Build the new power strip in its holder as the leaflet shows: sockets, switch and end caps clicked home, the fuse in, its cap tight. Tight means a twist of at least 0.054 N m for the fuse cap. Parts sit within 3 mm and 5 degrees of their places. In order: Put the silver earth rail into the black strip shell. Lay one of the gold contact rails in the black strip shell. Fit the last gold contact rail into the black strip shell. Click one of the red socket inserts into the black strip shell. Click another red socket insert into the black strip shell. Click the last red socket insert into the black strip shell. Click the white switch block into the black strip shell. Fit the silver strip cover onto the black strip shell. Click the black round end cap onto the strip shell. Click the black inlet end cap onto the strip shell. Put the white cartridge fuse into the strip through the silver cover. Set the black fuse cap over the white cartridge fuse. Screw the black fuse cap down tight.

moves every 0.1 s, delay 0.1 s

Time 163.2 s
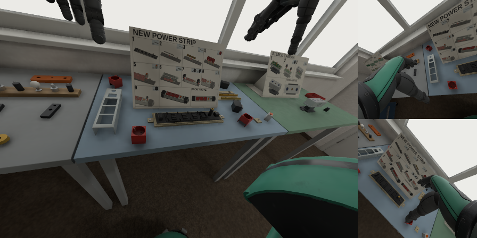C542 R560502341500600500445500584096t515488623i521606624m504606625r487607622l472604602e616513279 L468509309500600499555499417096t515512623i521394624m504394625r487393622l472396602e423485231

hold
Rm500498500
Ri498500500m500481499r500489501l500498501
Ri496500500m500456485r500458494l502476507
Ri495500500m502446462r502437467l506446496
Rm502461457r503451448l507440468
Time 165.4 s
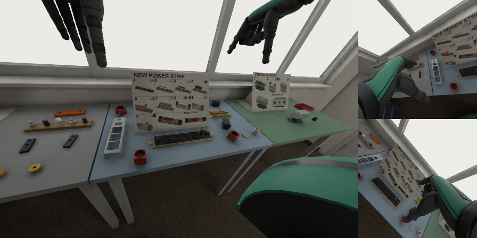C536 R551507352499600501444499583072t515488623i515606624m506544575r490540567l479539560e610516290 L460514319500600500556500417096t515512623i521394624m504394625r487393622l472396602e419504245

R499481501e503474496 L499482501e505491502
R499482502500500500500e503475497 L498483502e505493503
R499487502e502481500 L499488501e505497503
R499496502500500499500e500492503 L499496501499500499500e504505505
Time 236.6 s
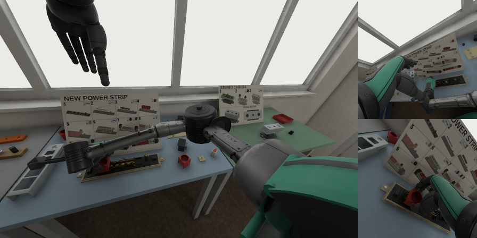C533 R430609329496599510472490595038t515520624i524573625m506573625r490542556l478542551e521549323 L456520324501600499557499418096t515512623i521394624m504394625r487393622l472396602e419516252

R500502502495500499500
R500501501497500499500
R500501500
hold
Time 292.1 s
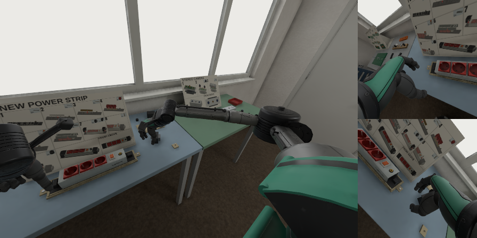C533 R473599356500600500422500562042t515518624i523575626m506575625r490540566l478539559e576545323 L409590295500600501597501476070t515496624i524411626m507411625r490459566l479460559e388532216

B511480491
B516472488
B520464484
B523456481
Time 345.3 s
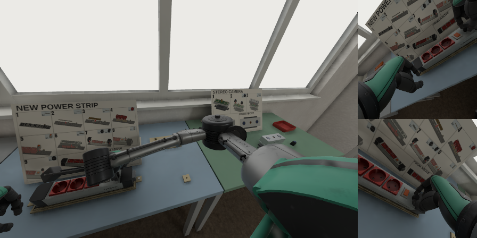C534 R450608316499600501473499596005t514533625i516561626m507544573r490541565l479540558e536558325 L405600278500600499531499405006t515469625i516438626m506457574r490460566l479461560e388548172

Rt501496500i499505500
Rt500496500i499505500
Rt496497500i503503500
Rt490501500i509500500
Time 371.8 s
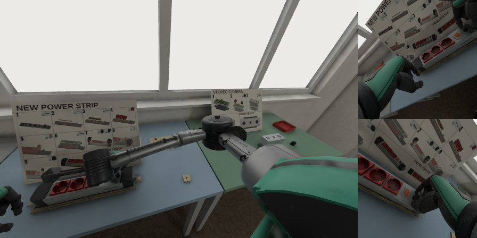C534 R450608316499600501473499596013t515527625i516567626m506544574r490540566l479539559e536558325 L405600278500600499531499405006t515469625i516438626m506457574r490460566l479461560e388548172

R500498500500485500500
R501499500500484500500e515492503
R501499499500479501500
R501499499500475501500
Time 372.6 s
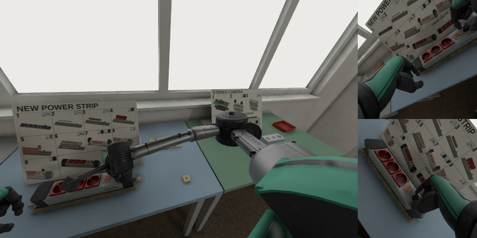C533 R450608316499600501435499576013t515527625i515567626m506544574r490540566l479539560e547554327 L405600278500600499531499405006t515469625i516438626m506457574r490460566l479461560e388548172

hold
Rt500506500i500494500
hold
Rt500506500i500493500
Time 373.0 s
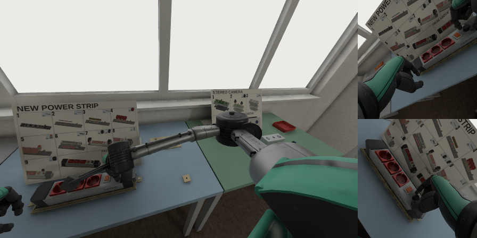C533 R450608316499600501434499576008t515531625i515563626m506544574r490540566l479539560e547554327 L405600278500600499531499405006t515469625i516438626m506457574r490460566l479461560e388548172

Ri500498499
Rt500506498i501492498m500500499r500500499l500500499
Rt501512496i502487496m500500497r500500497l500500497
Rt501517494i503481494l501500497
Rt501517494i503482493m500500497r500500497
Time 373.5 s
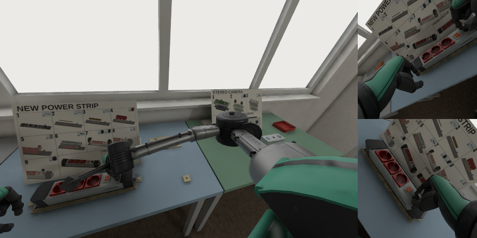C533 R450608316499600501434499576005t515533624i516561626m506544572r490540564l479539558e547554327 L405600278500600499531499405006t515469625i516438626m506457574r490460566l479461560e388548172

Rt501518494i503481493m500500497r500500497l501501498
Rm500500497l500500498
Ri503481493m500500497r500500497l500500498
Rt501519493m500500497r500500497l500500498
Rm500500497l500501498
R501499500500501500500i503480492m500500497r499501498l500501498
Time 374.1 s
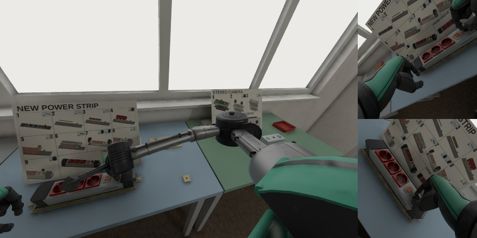C533 R450608316499600501435499576004t515533624i516560626m506544567r491540560l479540554e547554327 L405600278501600499531499405006t515469625i516438626m506457574r490460566l479461560e388548172

R501499501500510500500m500500497l500501498
R501499501500521500500
R501499501500527500500m500501498r500501499l500501499e477505498
R501499502500529500500
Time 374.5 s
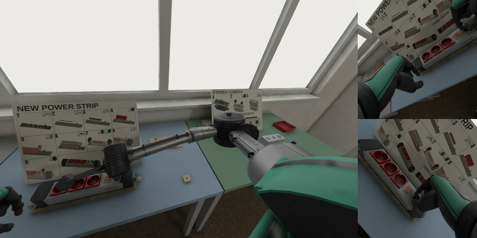C533 R450608316499600501449499586004t514533624i515560626m506545564r490541558l478541552e542556327 L405600278501600499531499405006t515469625i516438626m506457574r490460566l479461560e388548172

R502499502500529500500
R502498502500529500500t505519494r500501499
R503499501500523499500
R503498501500516499500
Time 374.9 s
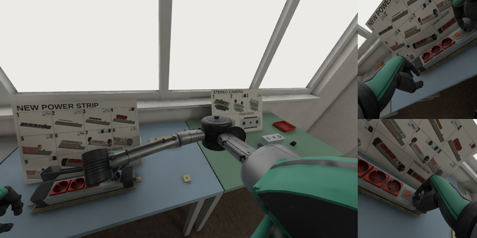C533 R450608316498600500481499598005t512533624i516560625m506546563r490541557l478542551e535559325 L405600278501600499531499405006t515469625i516438626m506457574r490460566l479461560e388548172

R503499501500511500500t506520493i503482493r500501499
R503499500501510500500e492499498
R504498500501510500500
R504498500500510499500e492495499
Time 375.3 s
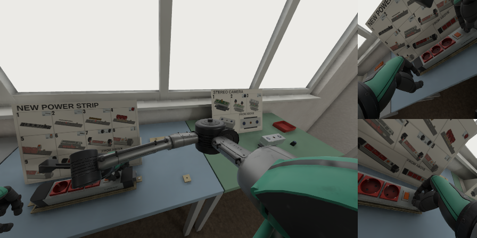C533 R450608316498600501500499600004t515533624i516559625m506546563r490543556l478542551e529560323 L405600278501600499531499405006t515469625i516438626m506457574r490460566l479461560e388548172

R504499500500507499500e495496500
R504499500500504499500
hold
Rt497517494i502486495
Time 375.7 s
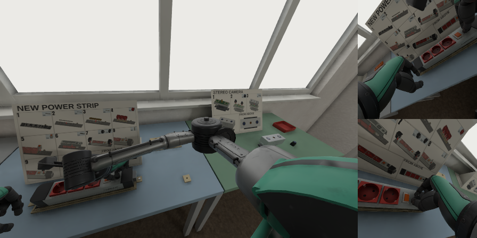C533 R450608316499600501508499600000t519535624i516556624m506545563r490543556l478542551e528559323 L405600278501600499531499405006t515469625i516438626m506457574r490460566l479461560e388548172

hold
hold
R501499500500500500500t497515494i503486494
hold
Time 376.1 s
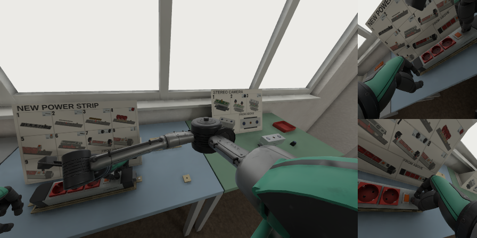C533 R450608316499600501508499600000t520537624i516554624m506545563r490543556l478542551e528559323 L405600278501600499531499405006t515469625i516438626m506457574r490460566l479461560e388548172

hold
Rt496512496
R501499500
L501499500
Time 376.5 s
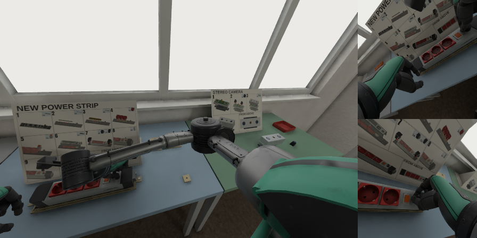C533 R449608316499600501508499600000t521541622i518551623m506545563r490543556l478542551e527559323 L405600278501600499531499405006t515469625i516438626m506457574r490460566l479461560e388548172

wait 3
Rt496509496i500491496m500499501r500500501
Rt496500498i499500499m500499504r500498502l500500502
Rt495489501i498512502m500500506r500498506l501497504
Rt495485502i498516503m500499509l501498507
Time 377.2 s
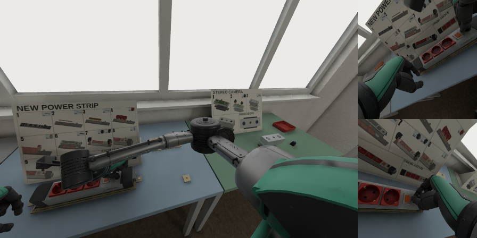C533 R449608316499600501508499600000t520541622i517552623m506544564r490542557l478542552e527559322 L405600278501600499531499405006t515469625i516438626m506457574r490460566l479461560e388548172

Rt494485502i497515502m500499507
Rt496491501i499507501m500499504r500500502l500500504
Rt499498500m500500502r500500502
Rr500500502
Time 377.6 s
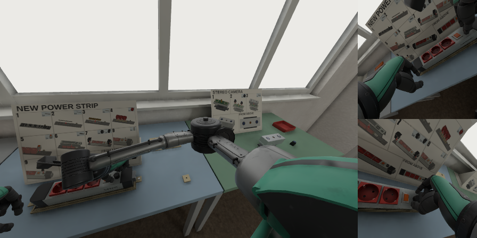C533 R449608316499600501508499600016t515525624i515568626m506543573r490541562l479539558e527559323 L405600278500600500531499405006t515469625i516438626m506457574r490460566l479461560e388548172

Rt501502500r500500502
Rr500500502
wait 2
R503500500500493500500
R506499500500486499500
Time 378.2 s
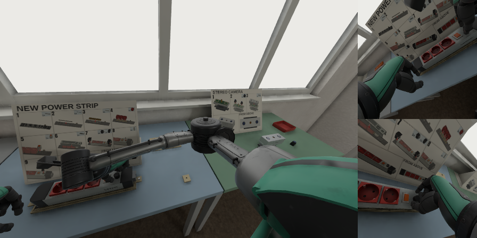C533 R449608316499600501508499600015t515526624i515569626m506544574r490540566l479539559e527559323 L405600278500600499531499405006t515469625i516438626m506457574r490460566l479461560e388548172

R507498500500483499500
R505498499499483500500
R503499499499482500500
R501500500500482500500
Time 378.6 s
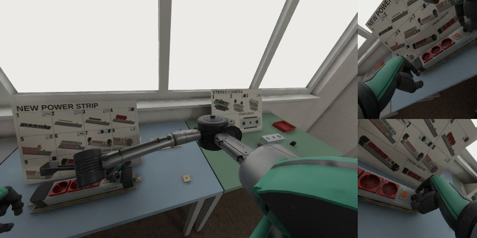C533 R451607316499600500487500599015t515526624i515569626m506544574r490540566l479539559e533557325 L405600278500600500531499405006t515469625i516438626m506457574r490460566l479461560e388548172

R500500500500482500500e516492505
R501500499500483500500
R501499500500489500500
hold
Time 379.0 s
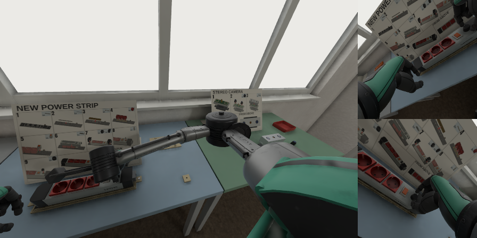C533 R452607316500600500461500592015t515526624i515569626m506544574r490540566l479539559e541554327 L405600278501600499531499405006t515469625i516438626m506457574r490460566l479461560e388548172

R500499500500499501500
hold
hold
R498501499500502500500
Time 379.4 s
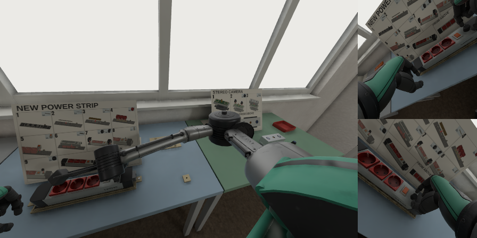C533 R452607316499600500459499591015t515526624i515569626m506544574r490540566l479539559e541554327 L405600278500600500531499405006t515469625i516438626m506457574r490460566l479461560e388548172

R497501499500504500500
R497501499500504500500
R499500500
hold
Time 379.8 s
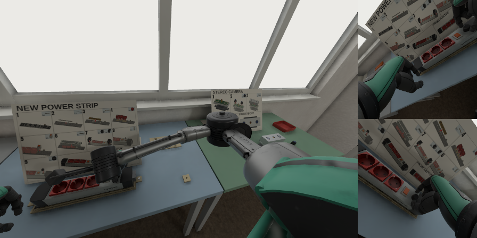C533 R451607316499600500463499593015t515526624i515569626m506544574r490540566l479539559e539555327 L405600278500600499531499405006t515469625i516438626m506457574r490460566l479461560e388548172

hold
Rt500504500i500494499
hold
Rt500504500i500495500
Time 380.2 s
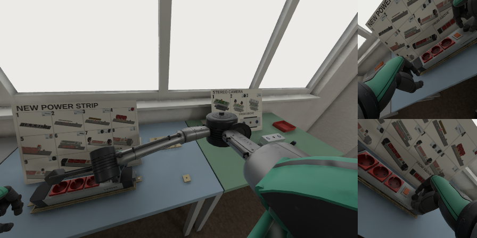C533 R451608316499600500463499593012t515528624i515566626m506544574r490540566l479539559e539555327 L405600278500600499531499405006t515469625i516438626m506457574r490460566l479461560e388548172

Rt500503500i500497500
Rt500503500i500502500
Rt500501500
Rt500505499i501492498m500500499
Rt501512496i502484496m500500497r500500497l500500497
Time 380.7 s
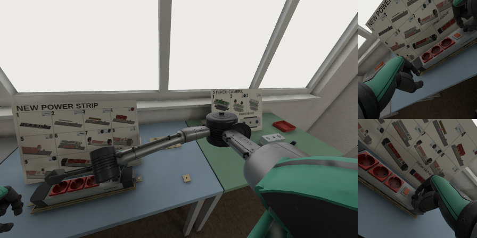C533 R451608316499600500463499593008t515531624i515565626m506544574r490540566l479539559e539555327 L405600278500600500531499405006t515469625i516438626m506457574r490460566l479461560e388548172

Rt501517494i503480493l501500497
Rm500500497r500500497
Rt501517494i503481493m500500497r500500497l501501498
Ri503482494m500500497l500500498
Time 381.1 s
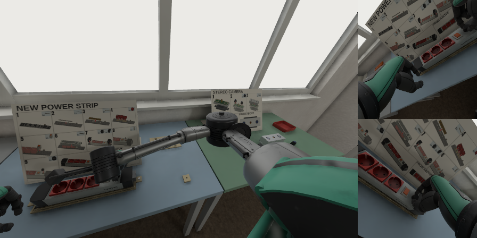C533 R451608316499600500463499593005t516533624i516562625m506544571r490540562l479539557e539555326 L405600278500600499531499405006t515469625i516438626m506457574r490460566l479461560e388548172

Rm500500497r500500497l500500498
Rm500500497r500500497l500500498
hold
R500499500500501500500i502481493m500500497r500501498l500501498
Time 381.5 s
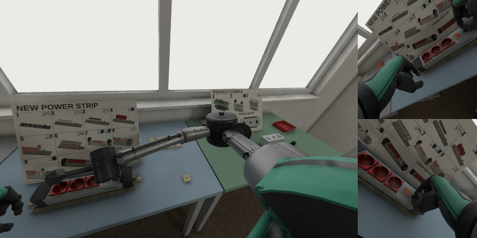C533 R451608316499600500463499593005t516533624i516562626m507544567r491540559l479540554e539555326 L405600278500600499531499405006t515469625i516438626m506457574r490460566l479461560e388548172

R500499500500505500500
R500499500500510500500
R500500500500514500500m500501498r499501499l500501499
R500499500500515499500t501511497i502487496
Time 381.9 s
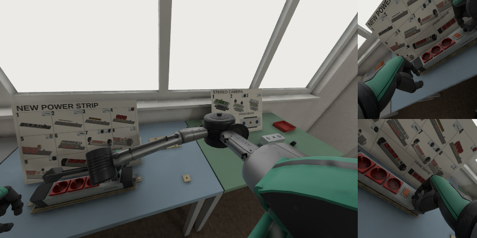C533 R451608316499600500472499596005t515533624i515562625m507544564r491541557l479541552e537556326 L405600278500600499531499405006t515469625i516438626m506457574r490460566l479461560e388548172

R501499500500514499500t502506499i501492498r499501499l500501499
R501500500500513500500t503508498i501491497r500501499
R501500500500509500500t504511497i502489497e493500498
Rt504513496i502487496
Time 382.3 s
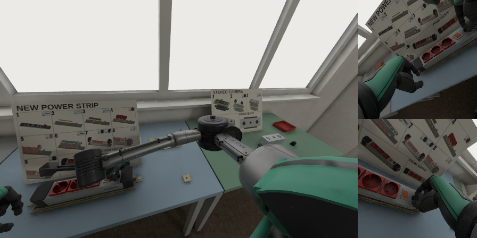C533 R451608316499600500490500600007t513532624i515561625m507545563r490542556l478542551e533558324 L405600278500600499531499405006t515469625i516438626m506457574r490460566l479461560e388548172

Rt505515495i502486495
Rt505516495i502484495
Rt505518494i502482494
R501499499500502500500t505520493i503480493
R501499499500506500500i504480492
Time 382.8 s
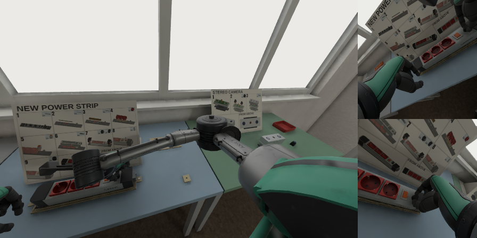C533 R451608316500600500492500600006t514532624i515561626m507545563r490543556l478542551e531558324 L405600278501600499531499405006t515469625i516438626m506457574r490460566l479461560e388548172

R500500500500510500500t506520493
R500500500500511500500e490500498
R500499499500511500500e490493499
R500500500500511500500e490489500
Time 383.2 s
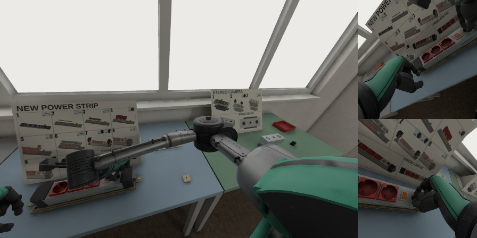C533 R451608316499600500505500600005t513532624i518561625m507545563r490543556l478542551e529558324 L405600278500600499531499405006t515469625i516438626m506457574r490460566l479461560e388548172

R500499500500508500500
R500499500500504500500t508521493
hold
hold
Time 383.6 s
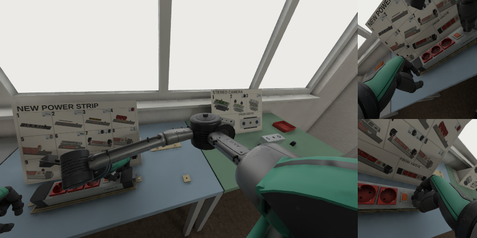C533 R451608316499600501514500599006t513532624i519560625m507545563r490543556l478542551e526556323 L405600278501600499531499405006t515469625i516438626m506457574r490460566l479461560e388548172

Rt505511497i500490497
Rt499500500i500499500
Rt500499500i500501500
Rt500499500i500501500
Rt501498500i500502500
Rt501498500i500502500
Rt501497500i500503500
Rt501498500i499502500m500499503r500499502l500499502
Ri498502500m500499506r500499504l501498503
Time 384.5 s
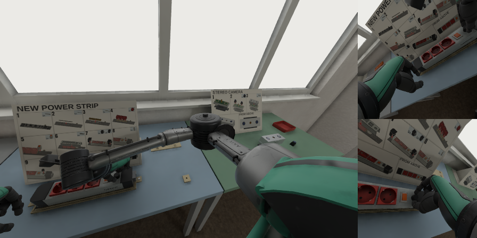C533 R451608316499600500514500599012t513528624i518565626m507545563r490543556l478542551e526556323 L405600278500600499531499405006t515469625i516438626m506457574r490460566l479461560e388548172

Rt502500500i498501499m500500506r500497505l501498506
Ri498501499m500500506r500499506l500500504
Rm500500505l500500503
Rm500500502r500501503l500500502
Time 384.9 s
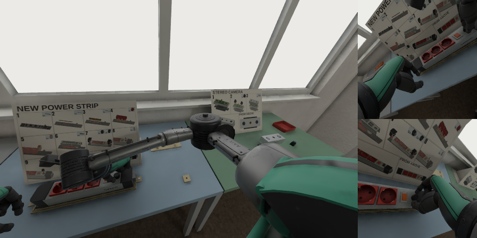C533 R451608316499600500514500599013t514527624i516566625m507544570r490540562l479540556e526556323 L405600278500600499531499405006t515469625i516438626m506457574r490460566l479461560e388548172

Rm500500502r500500502
Rr500500502l500500501
R501497500e499494502
R504483502m499500501l500499501e502480506
R510469506e508465509
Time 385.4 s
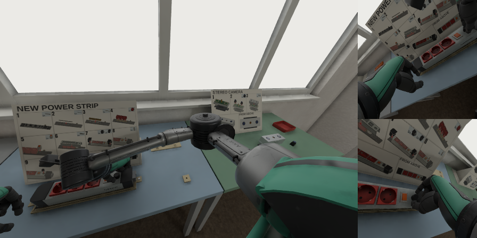C533 R451607316499600501514500599013t515527624i516567625m507544573r490540566l478540559e526552324 L405600278501600499531499405006t515469625i516438626m506457574r490460566l479461560e388548172

R523464513m500500501e522455512
R537469519l501500500e537452512
R545476524e548461509
R547481526e554476504
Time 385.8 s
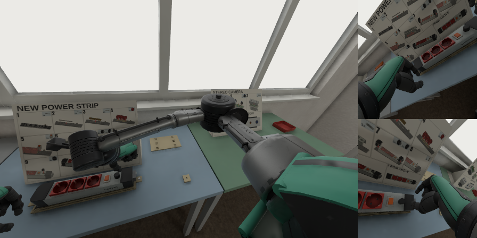C533 R459595320499600501514499599013t515527624i516567625m506543574r490540566l478539559e534539328 L405600278501600499531499405006t515469625i516438626m506457574r490460566l479461560e388548172

R548487526e557489500
R548490525e557495496
R541495521
R532499517
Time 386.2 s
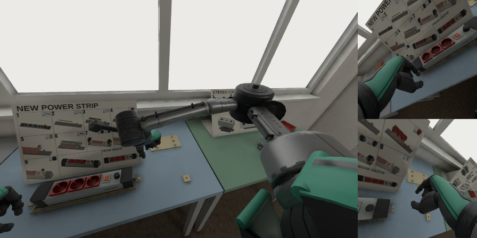C534 R481588332499600501514500599013t515527624i516567625m506544574r490540566l479539559e562532328 L405600278501600499531499405006t515469625i516438626m506457574r490460566l479461560e388548172

R518501510500500499500
hold
hold
hold
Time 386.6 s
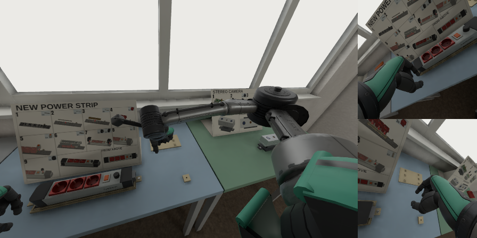C534 R487588335499600501514500599013t515527624i516567625m506544574r490540566l479539559e568532326 L405599278500600500531499405006t515469625i516438626m506457574r490460566l479461560e388548172

hold
R501499500
hold
hold
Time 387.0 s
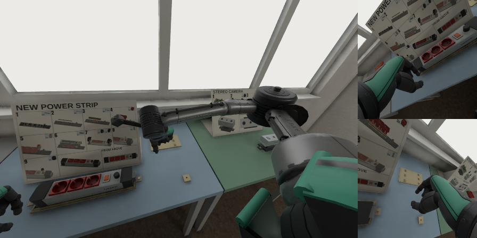C534 R487588335500600501514499599013t515527624i516567625m506544574r490540566l479539559e568532326 L405600278500600499531499405006t515469625i516438626m506457574r490460566l479461560e388548172

hold
hold
hold
hold
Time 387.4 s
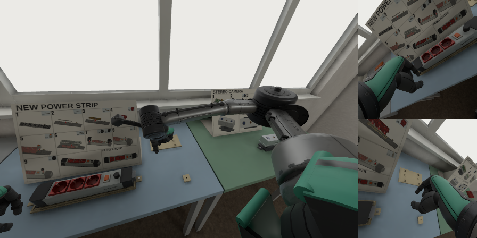C534 R487588335500600501514499599013t515527624i516567625m506544574r490540566l479539559e568532326 L405600278500600499531499405006t515469625i516438626m506457574r490460566l479461560e388548172

hold
hold
hold
